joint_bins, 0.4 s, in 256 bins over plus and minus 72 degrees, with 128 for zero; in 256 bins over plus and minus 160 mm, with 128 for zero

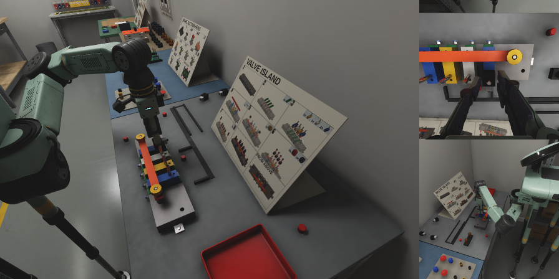R joints -89 104 62 133 60 100 130, 512 94 112, 0 1 -100, 1 100 1, 33. Torso joints 618. Base. Camera 481 -460 517, 27 72 -64, 91 -40 -6

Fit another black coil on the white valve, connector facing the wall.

128 131 122 124 123 132 129 69 128 128 128 128
